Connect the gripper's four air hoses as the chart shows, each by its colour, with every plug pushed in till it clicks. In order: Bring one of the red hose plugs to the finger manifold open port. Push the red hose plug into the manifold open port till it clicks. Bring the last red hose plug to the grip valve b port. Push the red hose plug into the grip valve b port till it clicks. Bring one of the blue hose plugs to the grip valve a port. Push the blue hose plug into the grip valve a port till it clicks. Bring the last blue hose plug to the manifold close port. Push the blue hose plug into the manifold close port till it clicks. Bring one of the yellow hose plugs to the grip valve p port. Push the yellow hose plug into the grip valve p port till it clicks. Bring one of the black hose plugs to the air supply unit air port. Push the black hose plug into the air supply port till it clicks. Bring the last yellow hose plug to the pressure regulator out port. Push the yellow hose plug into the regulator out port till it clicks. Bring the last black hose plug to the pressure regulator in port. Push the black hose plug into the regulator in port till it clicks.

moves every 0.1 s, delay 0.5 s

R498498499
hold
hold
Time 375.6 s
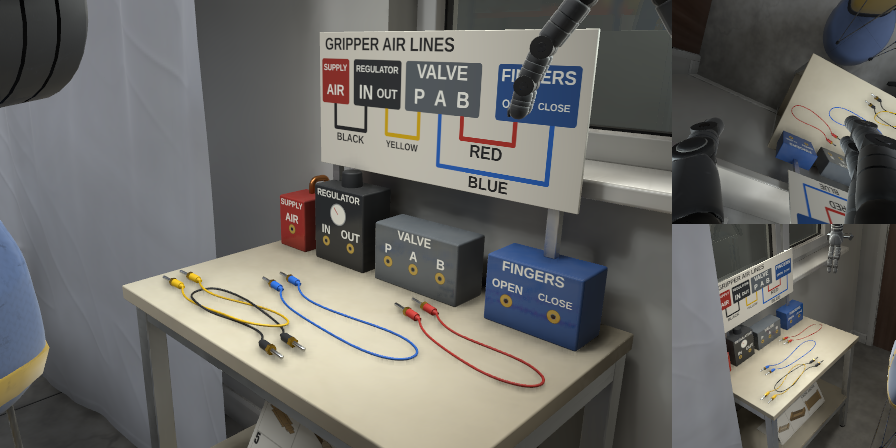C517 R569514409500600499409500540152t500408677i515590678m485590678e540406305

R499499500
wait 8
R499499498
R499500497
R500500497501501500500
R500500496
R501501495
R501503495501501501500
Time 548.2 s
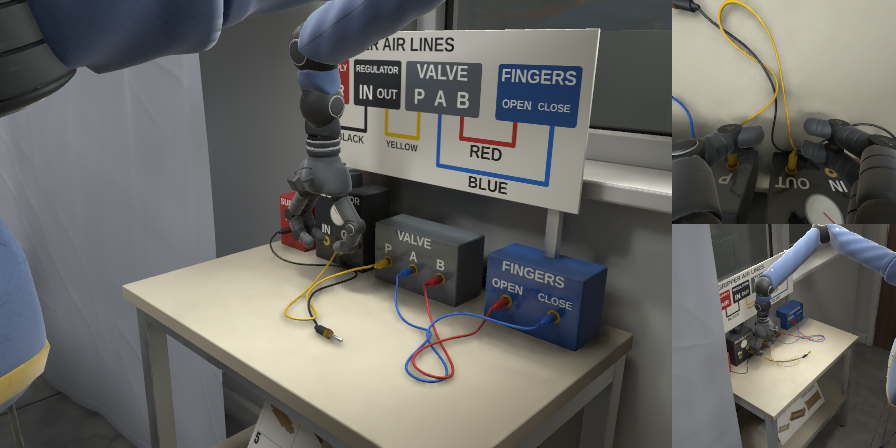C517 R492590513502600502429500570044t500465658i515532660m485532660e548461430

R500510449499543502500e520515464
R501517453499535501500e518519468
R500522461499524501500e514521475
R500523476499512500500e509518486
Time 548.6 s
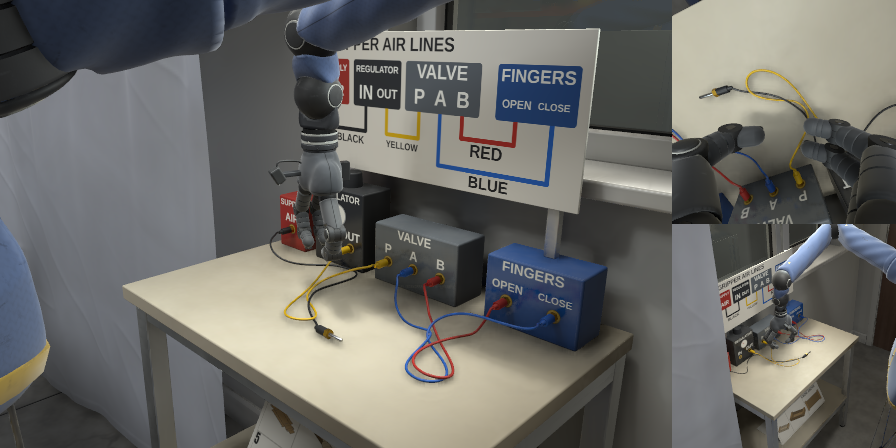C517 R491585492501600501474499597044t500466658i515532660m485533660e557461415

R499520488499505500500e505514494
R499512495
R499503499
hold
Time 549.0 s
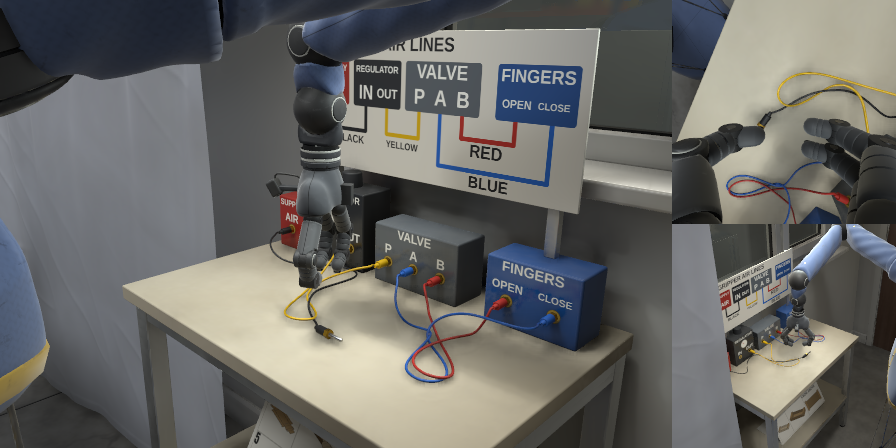C517 R492589471500600501534499594044t500466658i515532660m485533660e565467401

hold
hold
hold
hold
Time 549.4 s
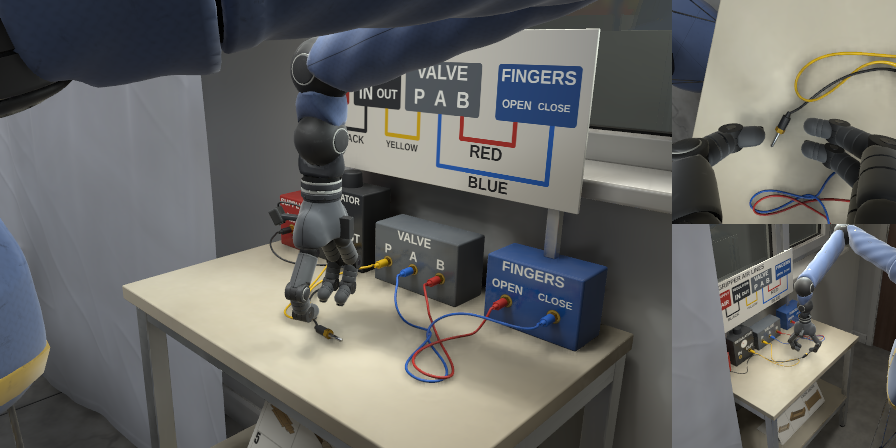C517 R492598464500600500545500589044t500466658i515532660m485533660e567473398

R500505500501499500500t500506500i500495500m500495500
R500512500
R500516499i500495500m500495500
R499516500t500500499i500499500m500499500
R499514500t500502499i500497499m500497499
R498511499t500498500i500499500m500499500
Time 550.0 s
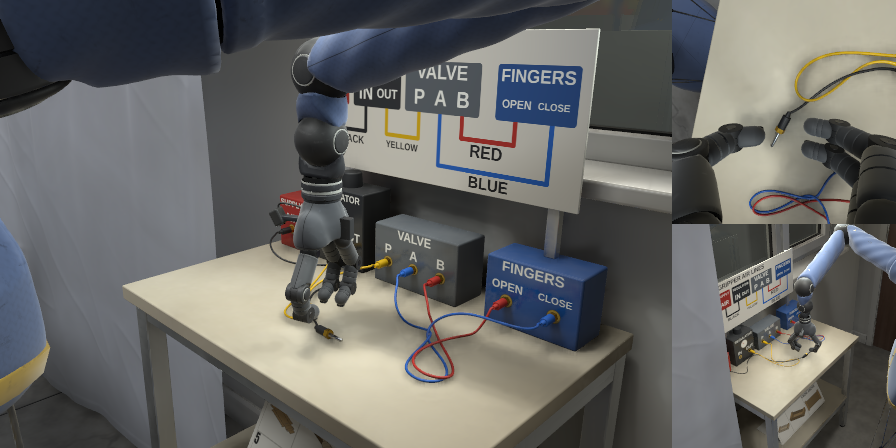C517 R492598464500600500544500590043t500466658i515532660m485532660e567473398

R499508499t500503499i500496499m500496499e501504499
R499506499t500500501i500500501m500500501
Rt500503500i500498500m500498500
Rt500500501i500502501m500501501
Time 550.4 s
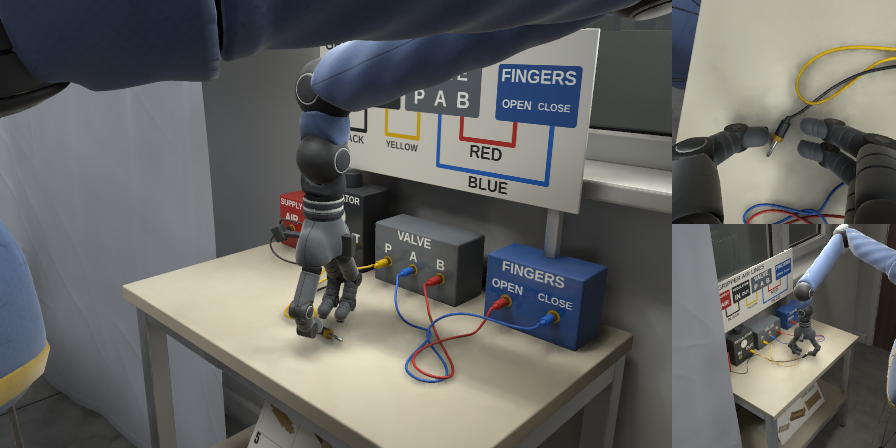C517 R493605464500600500544500590034t500471658i515527660m485528660e568477399

R499501500t500499501
Rm500502501
Ri500503501
Rt500504501i500496501m500496501
